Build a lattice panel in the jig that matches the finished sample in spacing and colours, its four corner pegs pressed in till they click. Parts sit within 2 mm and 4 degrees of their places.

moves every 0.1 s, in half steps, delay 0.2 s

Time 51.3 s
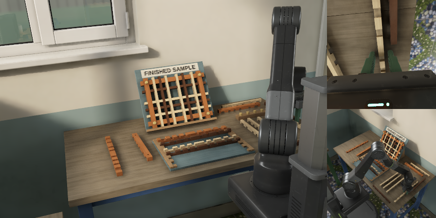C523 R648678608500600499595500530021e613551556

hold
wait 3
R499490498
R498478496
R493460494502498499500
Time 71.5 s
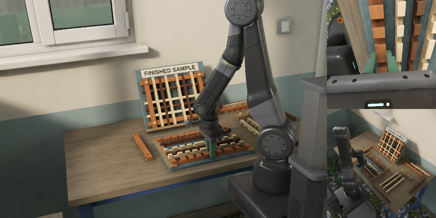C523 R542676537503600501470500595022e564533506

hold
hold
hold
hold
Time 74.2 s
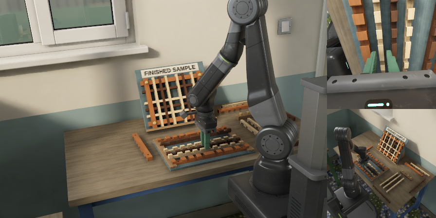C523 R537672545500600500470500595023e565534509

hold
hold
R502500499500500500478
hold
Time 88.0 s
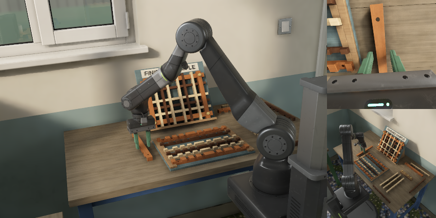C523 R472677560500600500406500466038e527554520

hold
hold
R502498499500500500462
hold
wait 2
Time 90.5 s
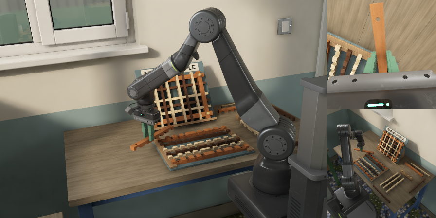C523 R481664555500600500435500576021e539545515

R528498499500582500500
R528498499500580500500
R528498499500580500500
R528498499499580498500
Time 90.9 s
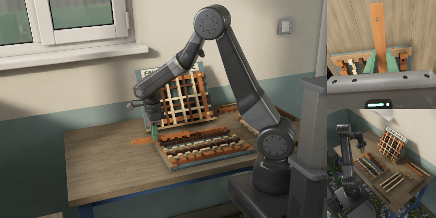C523 R487664555500600500490500599021e542543514

R527498501499580498500
R527498501500580500500
R527498501502580499500
R527498501500580500500
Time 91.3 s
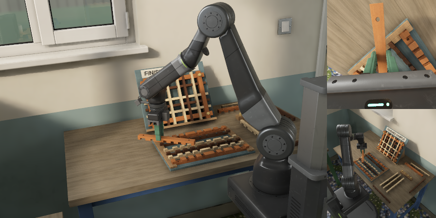C523 R492664555500600500548500588021e545541514

R525500502500578500500
R523506503500568500500
R519514503500556500500
R513518501500538500500
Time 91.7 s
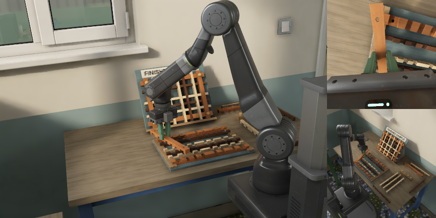C523 R498664556500600500588500548021e548540514

R509518500500520500500
R504514500500508500500
R502508499
R502504499
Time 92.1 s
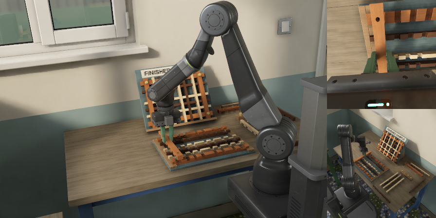C523 R499668556500600499595500530021e546541515

hold
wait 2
R503500501
R503504503
R503508503
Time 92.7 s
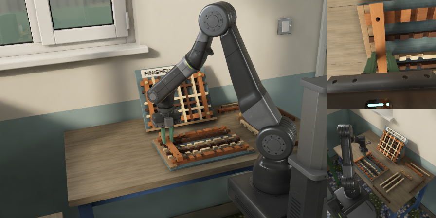C523 R499669556500600499595500530021e546542516

R503508501
R502508499
R503508501
R503508501
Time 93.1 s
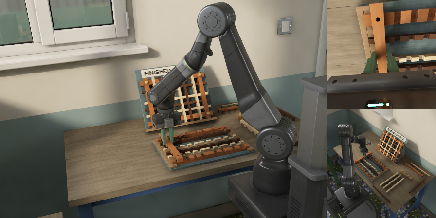C523 R499671557500600499595500530021e544542517

R503508501
R501508502
R501508502
R503510501503500501500
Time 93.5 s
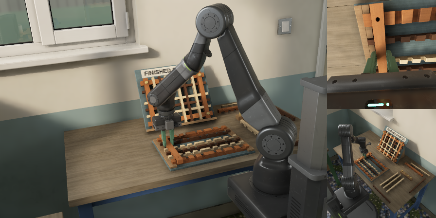C523 R500673557501600499595500530021e543543517

R503512501
R503510501
hold
hold
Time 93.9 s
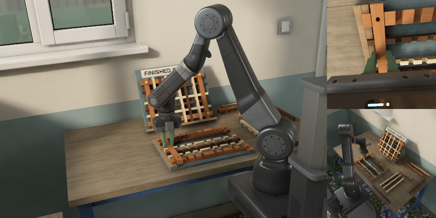C523 R500674557500600500595500530021e542544517

hold
hold
R502500499500500500514
R502500499500500500507
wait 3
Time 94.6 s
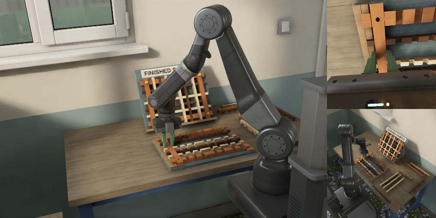C523 R500675557500600500595500530035e542544517

hold
hold
hold
R502488499
R504476500
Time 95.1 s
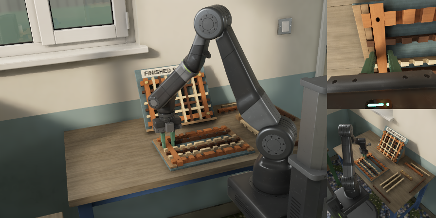C523 R500675557500600500595500530028e542544517

R515454504
R528438510
R555440522500502500500
R583452536
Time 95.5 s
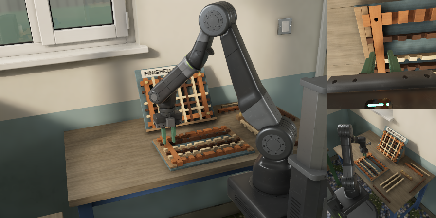C523 R502666558500600500595500530028e549540515

R607472545
R624488549
R631496550499502498500
R634498551
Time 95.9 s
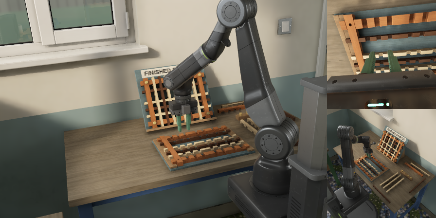C523 R524659567500600500596500529028e564535515

R632500553
R630502557
R630502557502502499500
R633502555
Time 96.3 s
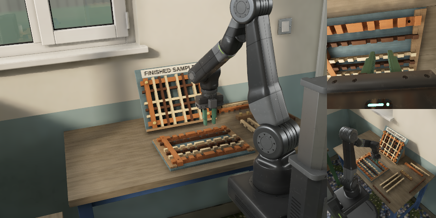C523 R552659578500600499596501528028e574533518

R634500553
R632498552
R616498545501502497500
R596498535
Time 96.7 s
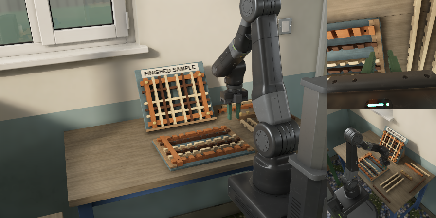C523 R580659589499600500596501528028e582534525

R567498523
R541500515
R518502507
hold
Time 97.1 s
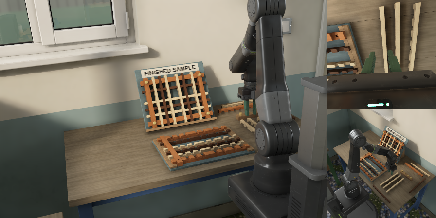C523 R596659595500600500596500527028e587535529

R500500500
hold
hold
hold
R499498498
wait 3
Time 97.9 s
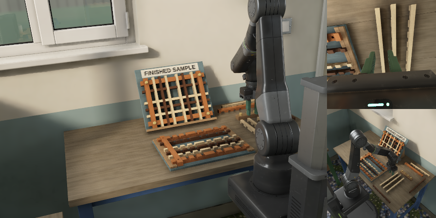C523 R596659595500600500596500527028e587535530

R497512499
R497526499
R498544496
R498558496
R499562498
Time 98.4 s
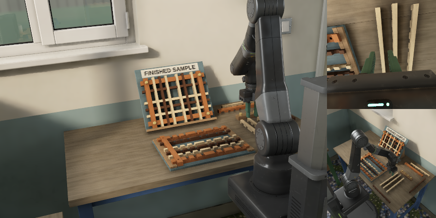C523 R596665595500600500596500527028e587537534

R499558498
R499542498
R499526498
R499512498
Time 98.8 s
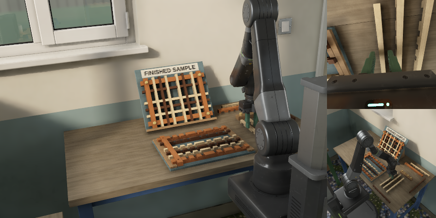C523 R596677595500600500596500527028e585542544

hold
hold
hold
R501498497500500500472
hold
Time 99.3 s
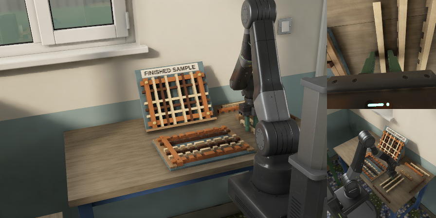C523 R596678595500600500596500527028e585543545

hold
hold
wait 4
R500490500
R499478498
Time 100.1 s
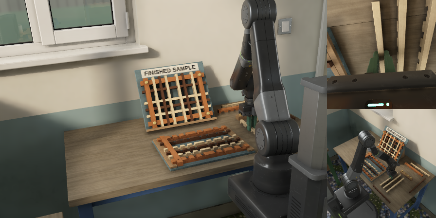C523 R596678595500600500596500527011e585542545

R494458496
R484442494
R462440484
R437452471
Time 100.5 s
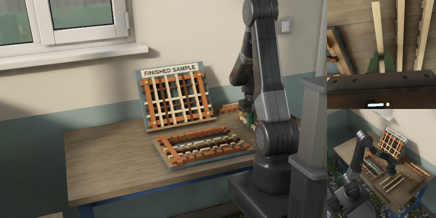C523 R594670595500600500596500527011e585539538

R413470461500498500500
R396488456
R383498451
R375504448
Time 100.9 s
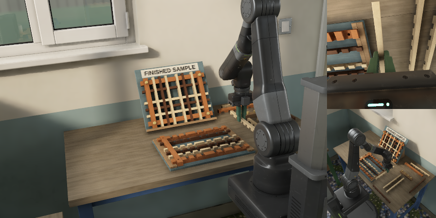C523 R577663587501600500596499528011e580535527

R372502447499498503500
R369502446
R371500445
R376500445
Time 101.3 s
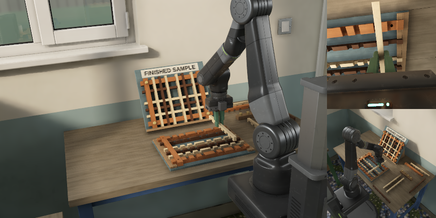C523 R549664576501600500596499528011e571535521

R377500449
R381502452498498501500
R396510458
R418520466
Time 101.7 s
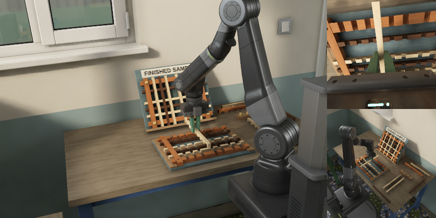C523 R523664565501600500596499529011e560536517

R444524476
R466522487
R486516493
R497510497
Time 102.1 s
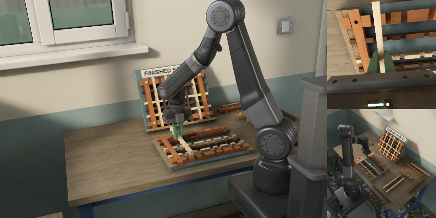C523 R509668560501600499596499529011e551540517

R499504498
hold
R502500499
hold
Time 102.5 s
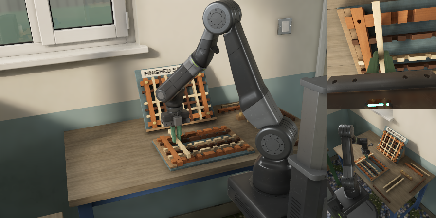C523 R508670560501600499596500529011e550540517

hold
hold
R504498500
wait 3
R502502499
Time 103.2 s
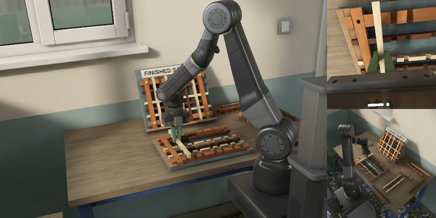C523 R509670560501600499596500529011e550540517

R501506497
R501508497
R501508497
R502508499
R500508500
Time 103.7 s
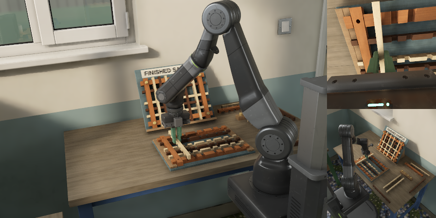C523 R509671559501600499596500529011e548541518

R500510500
R502510499501500502500
R502508499
R502510499
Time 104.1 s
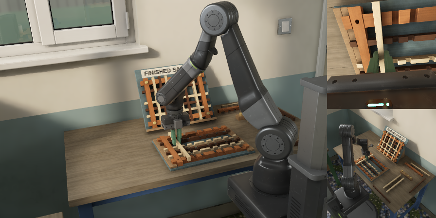C523 R508674559501600499596500529011e547542519

R502514499
R501518497
R502500499
hold
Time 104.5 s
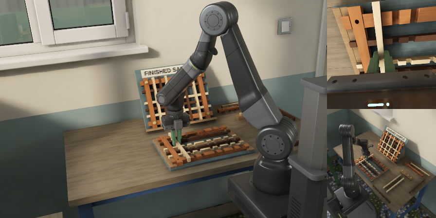C523 R508674560500600500596500529012e547542519

hold
hold
hold
hold
